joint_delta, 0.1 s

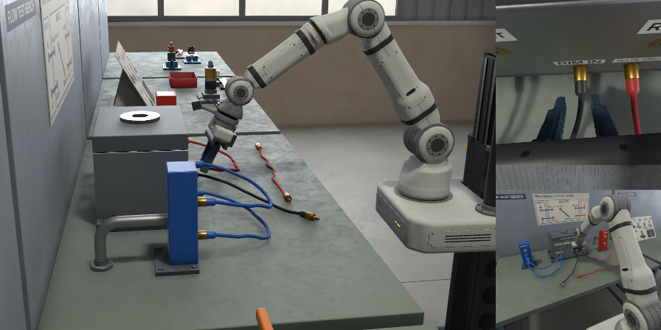R joints -2 28 98 2 29 -4, 694 31 85, 42 4 -91, 8 -100 0, 30. Torso joints 426. Camera 784 1684 630, -12 -94 -31, -99 12 1

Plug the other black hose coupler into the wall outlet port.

R501480529573499361500
